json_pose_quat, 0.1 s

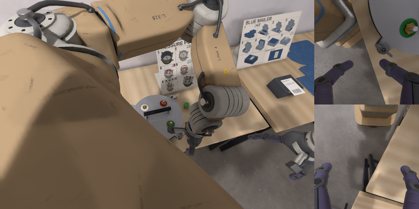R 399 -94 278, 0 0 -100, 0 100 0, 126, tips 0 -74 146, 0 74 147. L 235 104 192, 0 0 -100, 58 81 0, 49, tips 0 32 146, 0 -33 147. Base. Head 55 60. Camera 55 55 738, 28 41 -87, 82 -57 0
{"right": {"position": [0.399, -0.094, 0.278], "rotation": [0.001, 0.000, -1.000, 0.000], "gripper": 0.126, "thumb": [0.000, -0.074, 0.146], "index": [0.000, 0.074, 0.147]}, "left": {"position": [0.235, 0.104, 0.192], "rotation": [0.001, 0.305, 0.952, -0.001], "gripper": 0.049, "thumb": [0.000, 0.032, 0.146], "index": [0.000, -0.033, 0.147]}, "base": [0.000, 0.000, 0.000], "head": [0.959, 1.046]}

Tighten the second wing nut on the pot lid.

{"right": {"rotation": [0.000, 0.000, -1.000, 0.001]}, "left": {"position": [0.236, 0.116, 0.197], "rotation": [0.001, 0.196, 0.981, -0.001], "gripper": 0.039, "thumb": [0.000, 0.026, 0.145], "index": [0.000, -0.023, 0.145]}}
